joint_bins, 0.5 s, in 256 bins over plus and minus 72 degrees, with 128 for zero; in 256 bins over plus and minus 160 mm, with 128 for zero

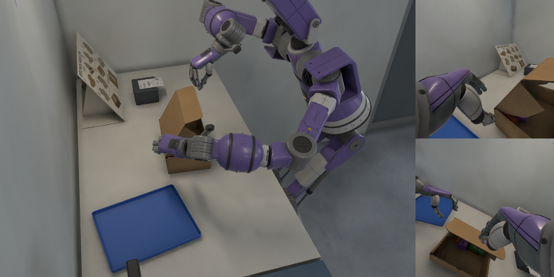R joints 136 24 -80 116 67 -96 96, 483 25 298, 9 11 -99, 99 -6 9, 0, tips 15 48 122, 22 52 126, 7 51 125, -13 55 122. L joints 96 51 -59 74 115 -53 -17, 629 193 167, -6 -55 -83, -85 46 -25, 57, tips 15 -11 125, 21 -83 126, 4 -83 125, -12 -83 122. Torso joints 384. Base. Camera 758 1210 1063, -19 -74 -64, -97 25 0

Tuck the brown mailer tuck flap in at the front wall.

120 121 133 91 148 133 104 178 126 87 135 128 161 130 128 154 129 129 147 126 141 115 122 111 113 110 108 255 128 141 127 128 114 127 128 114 128 128 113 127 128 128 128 128
